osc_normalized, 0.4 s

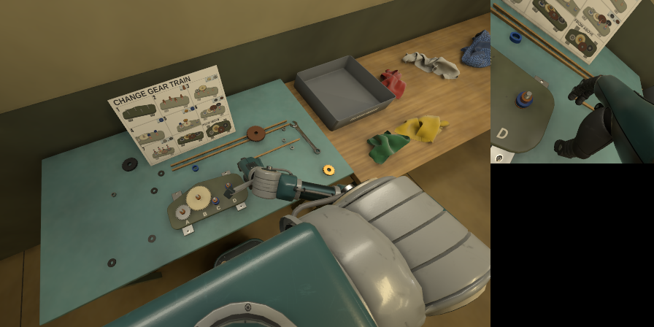R 353 -152 947, 1 -1 -100, 100 -7 2, 67, tips 15 6 124, 24 87 126, 6 87 125, -10 40 66, -21 39 59. Base. Camera 108 -31 1615, 40 -19 -90, -43 -90 0

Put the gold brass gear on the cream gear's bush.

[-0.162, -0.556, -0.049, -0.006, 0.003, -0.188, -0.39, 0.000, 0.000, 0.000, 0.000, 0.000, 0.000, 0.000, 0.000, 0.000, 0.000, 0.000, 0.000, 0.000, 0.000, 0.000, 0.000, 0.000, 0.000]
